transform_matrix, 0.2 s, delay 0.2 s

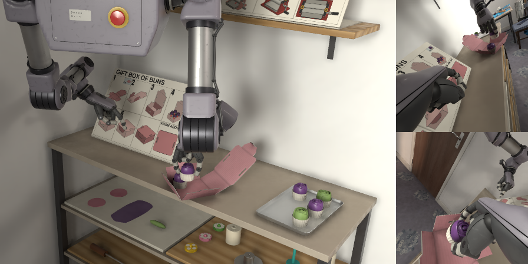R 226 -185 86, 0 0 -100, 26 97 0, 29, tips 15 15 124, 23 74 126, 5 44 68, -12 41 61, -27 39 55. L 461 141 116, -2 -12 -99, -16 98 -12, 0, tips 33 -78 95, 26 -110 121, 5 -40 63, -11 -38 58, -27 -36 55. Base. Camera -1162 -341 764, 93 9 -36, 11 -99 4
right matrix: -0.966 0.258 0.002 0.226 0.258 0.966 -0.002 -0.185 -0.002 -0.001 -1.000 0.086; gripper: 0.029; thumb: 0.015 0.015 0.124; index: 0.023 0.074 0.126; middle: 0.005 0.044 0.068; ring: -0.012 0.041 0.061; little: -0.027 0.039 0.055
left matrix: -0.986 -0.163 -0.021 0.461 -0.160 0.979 -0.124 0.141 0.041 -0.119 -0.992 0.116; gripper: 0.000; thumb: 0.033 -0.078 0.095; index: 0.026 -0.110 0.121; middle: 0.005 -0.040 0.063; ring: -0.011 -0.038 0.058; little: -0.027 -0.036 0.055
base: 0.000 0.000 0.000

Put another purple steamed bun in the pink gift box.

right matrix: -0.966 0.258 0.000 0.225 0.258 0.966 0.001 -0.184 0.000 0.001 -1.000 0.077; gripper: 0.014; thumb: 0.016 0.019 0.124; index: 0.023 0.070 0.125; middle: 0.005 0.044 0.069; ring: -0.011 0.041 0.061
left matrix: -0.986 -0.163 -0.022 0.461 -0.160 0.979 -0.124 0.142 0.041 -0.119 -0.992 0.116; thumb: 0.033 -0.078 0.096
